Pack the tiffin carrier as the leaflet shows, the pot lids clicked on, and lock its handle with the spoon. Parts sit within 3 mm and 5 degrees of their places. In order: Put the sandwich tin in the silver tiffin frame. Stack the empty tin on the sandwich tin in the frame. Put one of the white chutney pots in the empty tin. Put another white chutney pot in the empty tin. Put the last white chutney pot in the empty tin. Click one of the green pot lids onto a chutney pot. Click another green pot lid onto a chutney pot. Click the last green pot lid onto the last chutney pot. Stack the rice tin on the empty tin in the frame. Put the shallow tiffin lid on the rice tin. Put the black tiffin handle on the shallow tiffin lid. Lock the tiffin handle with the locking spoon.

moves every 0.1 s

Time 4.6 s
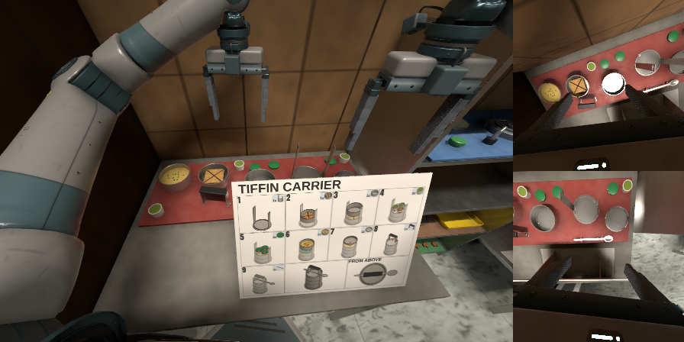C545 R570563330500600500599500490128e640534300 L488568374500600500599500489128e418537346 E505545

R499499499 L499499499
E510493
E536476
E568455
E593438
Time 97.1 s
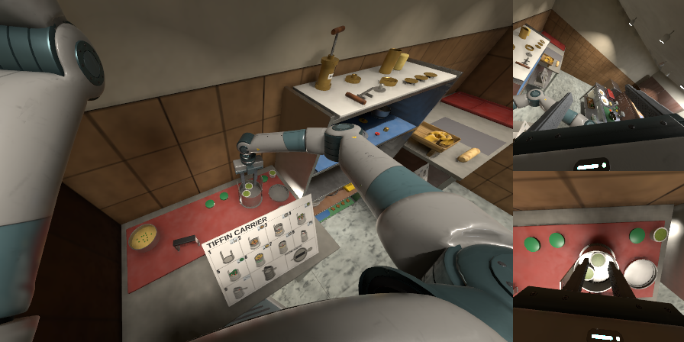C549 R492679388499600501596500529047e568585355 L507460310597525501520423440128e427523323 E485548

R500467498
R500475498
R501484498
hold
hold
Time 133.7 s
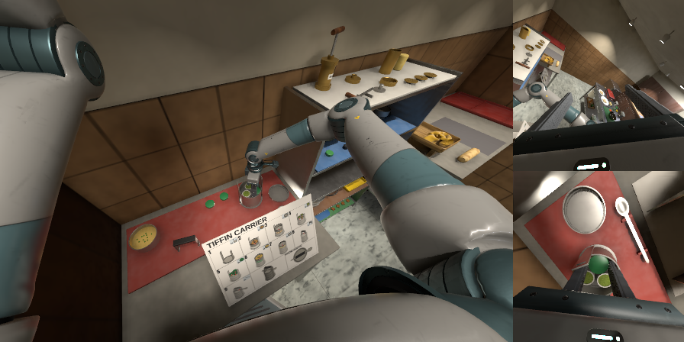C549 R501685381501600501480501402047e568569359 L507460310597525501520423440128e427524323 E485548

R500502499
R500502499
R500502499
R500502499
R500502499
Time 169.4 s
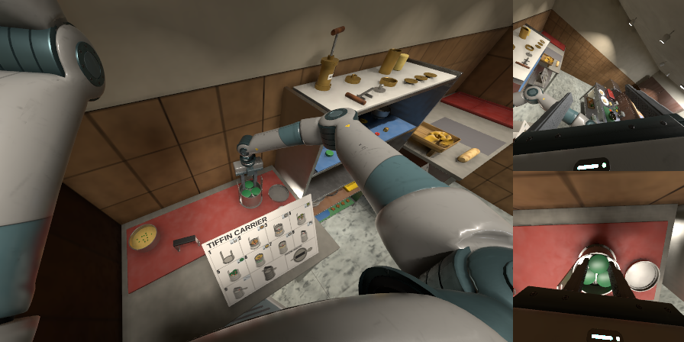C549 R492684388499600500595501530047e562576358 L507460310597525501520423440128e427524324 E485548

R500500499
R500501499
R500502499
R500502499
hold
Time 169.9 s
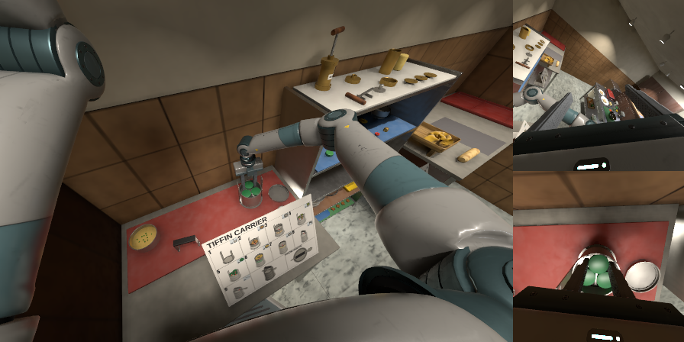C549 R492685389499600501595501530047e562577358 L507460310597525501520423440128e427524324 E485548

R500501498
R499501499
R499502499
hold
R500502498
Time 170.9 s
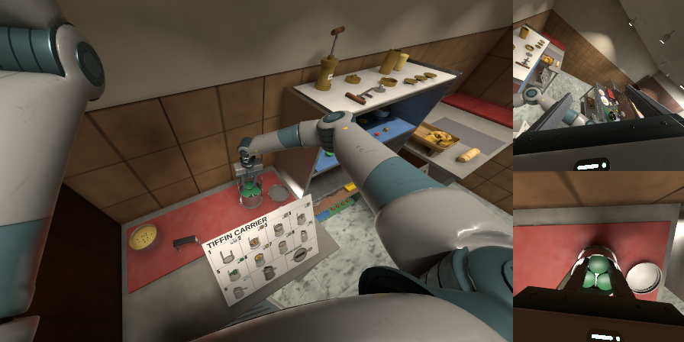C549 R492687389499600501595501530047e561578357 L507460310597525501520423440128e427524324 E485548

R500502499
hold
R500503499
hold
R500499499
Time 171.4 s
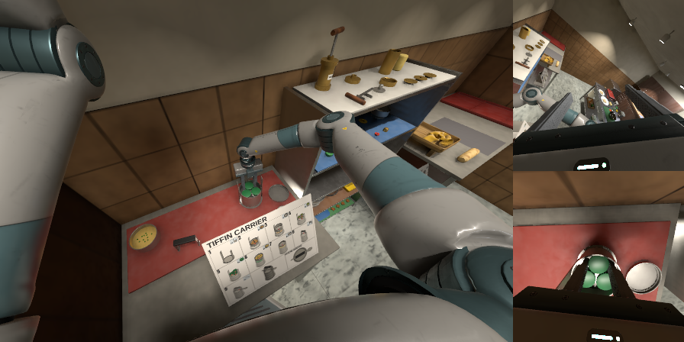C548 R492687389500600501595500530047e561578358 L507460310597525501520423439128e427524324 E485548

hold
hold
hold
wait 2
R500498498
hold
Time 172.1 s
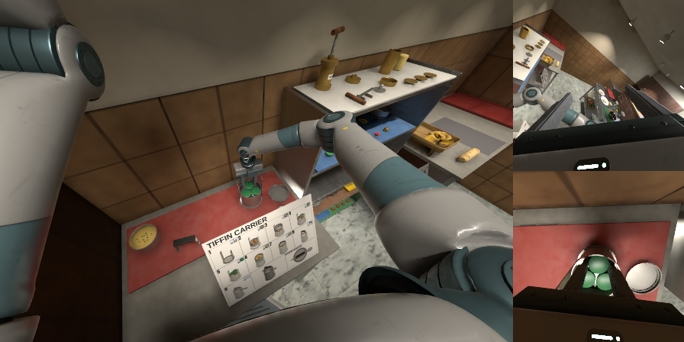C549 R492687389499600501595501530047e561578358 L507460310597525501520423440128e427524324 E485548

R500497498500501500500
R499496498
hold
hold
hold
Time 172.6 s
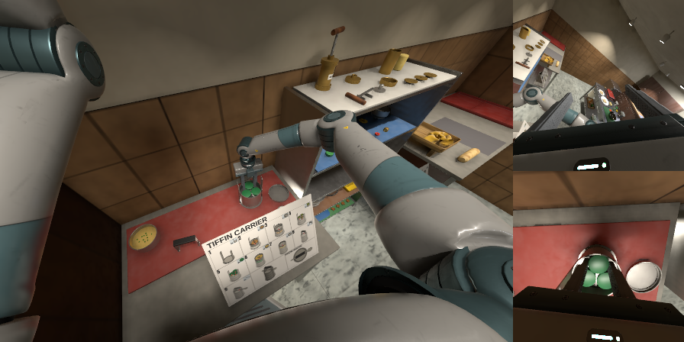C549 R492686389499600500596501529047e562578357 L507460310597525501520423440128e427524324 E485548

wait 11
R500499499
R500500499
R500501499
R500502498
R500502498
R500502498
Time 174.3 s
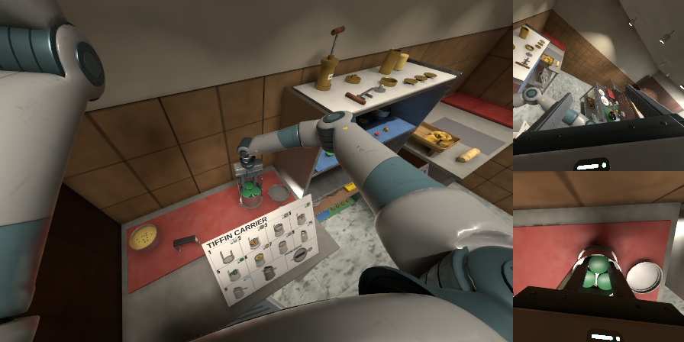C549 R492687389499600500596501529047e561578357 L507460310597525501520423440128e427524324 E485548

R500499499
hold
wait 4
R500499499500500500515
R500499499500500499504
hold
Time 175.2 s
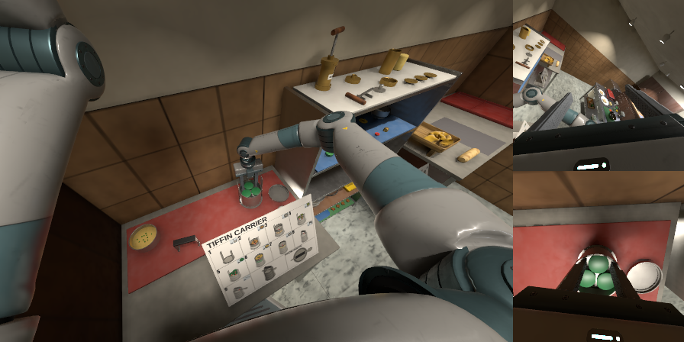C549 R492687389499600500596500529051e561578357 L507460310597525501520423440128e427524324 E485548

hold
hold
hold
R500493498
R500486498
R500477498
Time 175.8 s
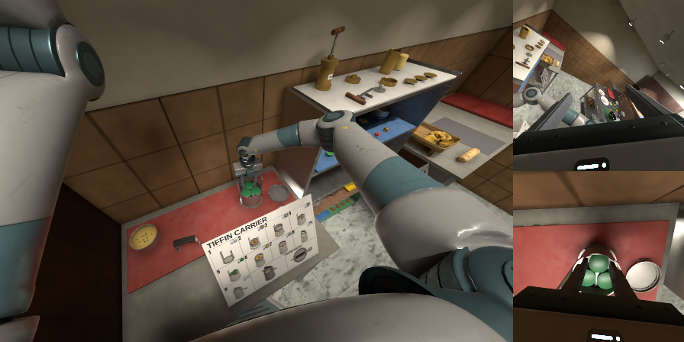C549 R492685389500600500596500529051e561577358 L507460310597525501520423440128e427524323 E485548

R499472499
R499468499
R499468498
R500472499
R500479499500499500500
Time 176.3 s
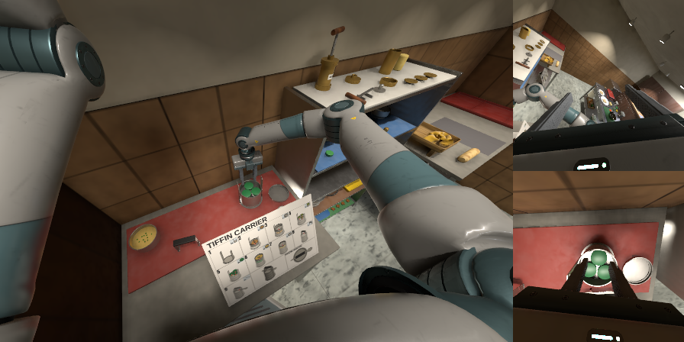C549 R492674388500600501596500529051e564570359 L507460310597525501520423440128e427524324 E485548

R500487499
hold
hold
hold
R499488495500501500511
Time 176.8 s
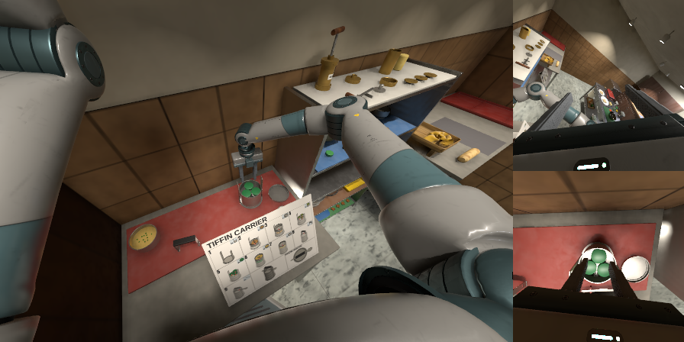C549 R492670389500600501595500530051e565568359 L507460310597525501520423440128e427524323 E485548

R498477491500502500500
R495468484500503500500
R492467478500504500500
R487473471500505500500
R480480466500506500500
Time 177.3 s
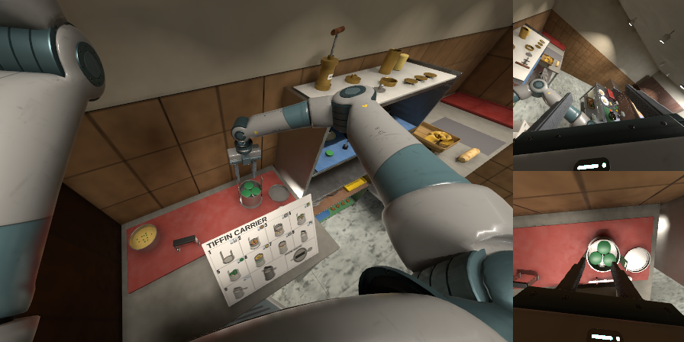C549 R489659381500600501597500525062e566562359 L507460310597525501520423440128e427524324 E485548

R472488460500507500500e479492501
R466492458499507500500e472494501
R467494461499506500500
R472497467
R483497478500502500500
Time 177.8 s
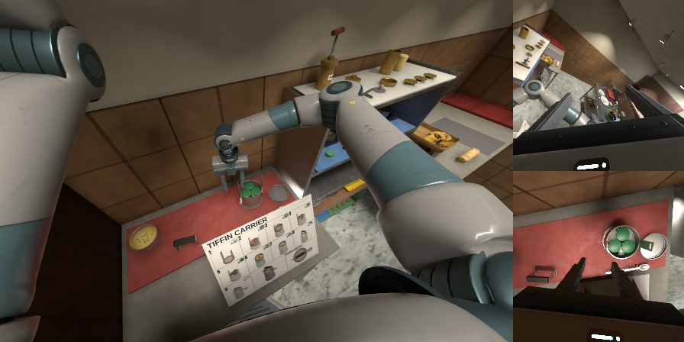C549 R476657366500600501599500517062e557559360 L507460310597525501520423440128e428524324 E485548

hold
hold
hold
hold
hold
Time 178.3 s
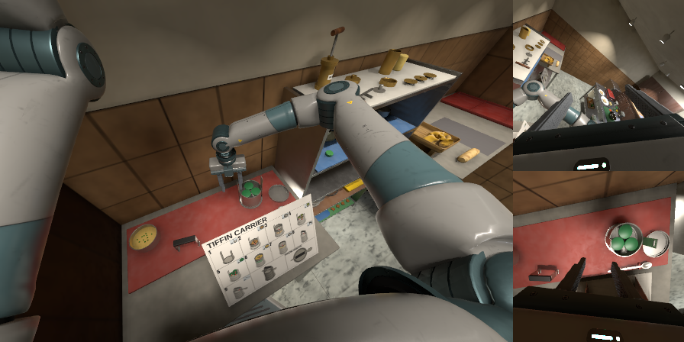C549 R475657365500600501599500516062e555559360 L507460310597525501520423440128e427524324 E485548

B500500504
B500500515
B500500531
R498499498 B500500547
B500500559
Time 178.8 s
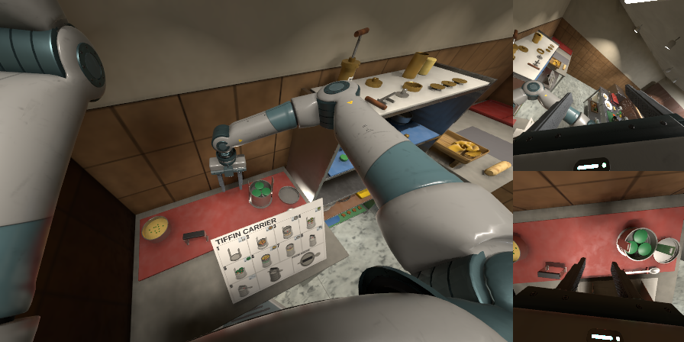C549 R475657365499600500599501516062e558559358 L507460310597525501520423440128e429524325 E485548

B500500567
B500500570
B500500568
B500500562
B500500552
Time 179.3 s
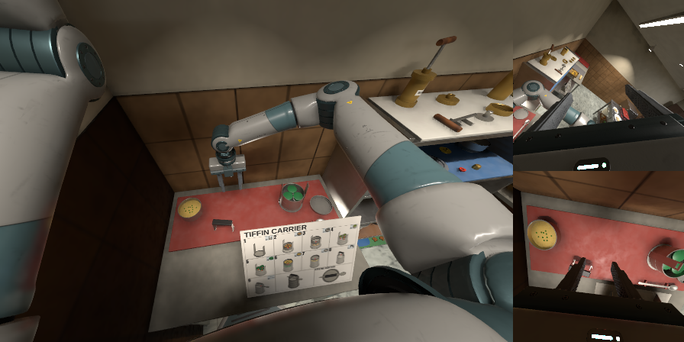C549 R475657365500600501599500516062e558559359 L507460310597525501520423440128e430524325 E485548

B500500539
B500500522
hold
hold
hold
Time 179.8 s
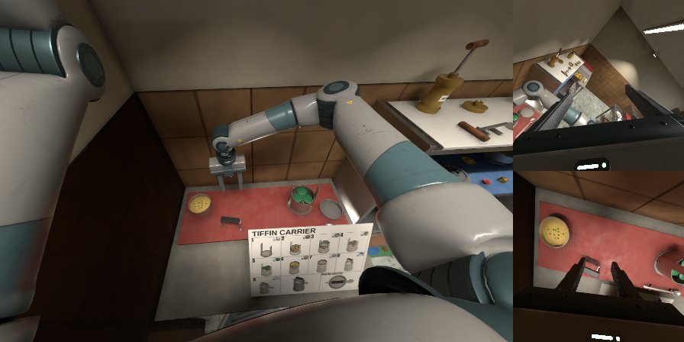C549 R475657365500600501599500516062e555559360 L507460310597525501520423440128e427524324 E485548

hold
hold
hold
R490501500500501500540
R480504501500502500540
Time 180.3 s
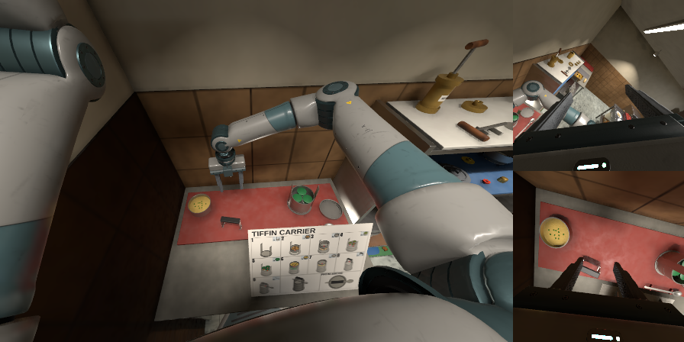C549 R474657365500600500599500515089e555559360 L507460310597525501520423440128e427524324 E485548

R466508503500503500540
R457512504500503500527
R453516504501504500500
R453520503501504500500
R455523503501504500500
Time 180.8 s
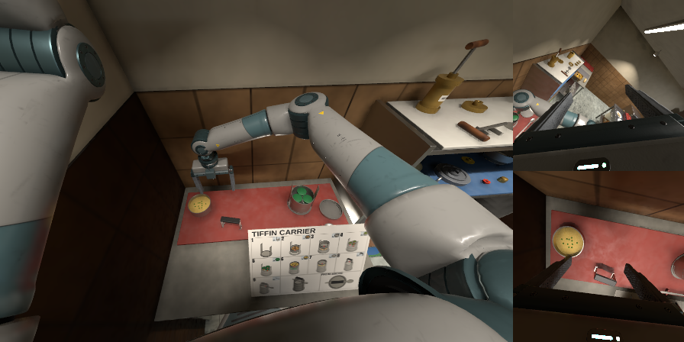C549 R457663367500600500599500510128e538565357 L507460310597525501520423440128e428524324 E485548

R458525503501504501500
R460526503501504501500
R462527503501504501500
R464528502501504501500
R466530501
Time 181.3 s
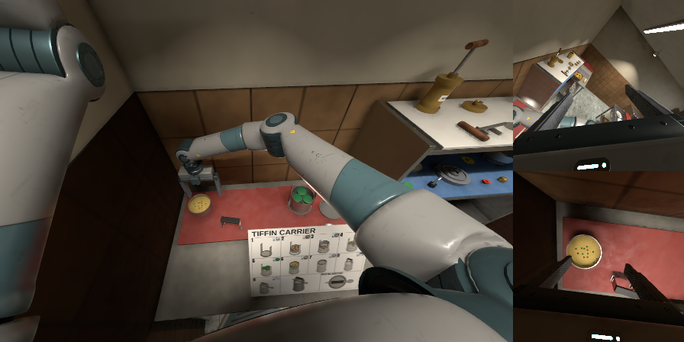C549 R442674369500600500600500505128e519576351 L507460310597525501520423440128e428524324 E485548

R469533500
R472536500501499501500
R479533499501498501500
R485527499501497500500
R493517499
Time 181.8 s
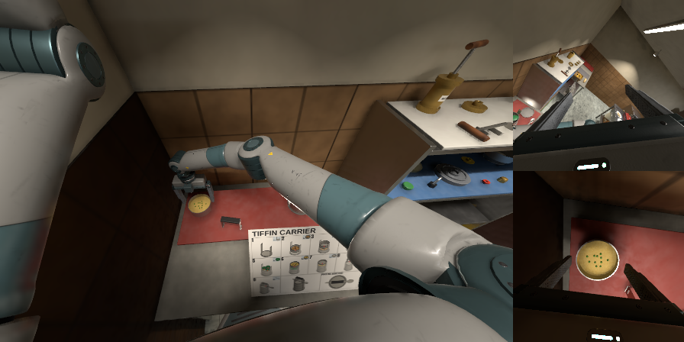C549 R430689369500600500600500506128e505587340 L507460310597525501520423440128e428524324 E485548

hold
hold
R501499500501500501500
hold
hold
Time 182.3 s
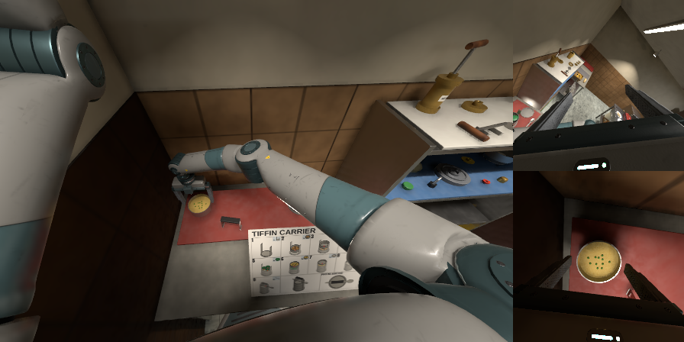C549 R429690369500600501600500507128e503589338 L507460310597525501520423440128e428524324 E485548

hold
R501501499
R502504498
R502509498
R502512498
R501514498
